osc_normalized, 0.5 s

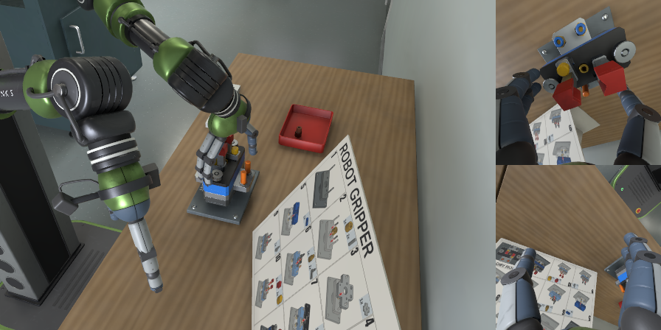R 521 -324 193, 0 0 -100, -72 70 0, 126, tips 0 -75 145, 12 74 147, -12 74 147. L 565 -23 110, 0 0 -100, 52 85 0, 114, tips 0 67 146, 12 -64 147, -12 -65 147. Base. Camera 770 -656 692, -19 72 -66, 96 28 3

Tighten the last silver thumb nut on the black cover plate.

[0.001, -0.003, -0.001, 0.000, 0.000, 0.000, -1.00, 0.000, 0.000, 0.000, 0.000, 0.000, 0.000, 0.000, 0.000, 0.000, 0.023, -0.022, 0.002, 0.000, 0.000, 0.000, -0.82, 0.000, 0.000, 0.000, 0.000, 0.000, 0.000, 0.000, -0.010, -0.002, 0.000, 0.000, 0.000]
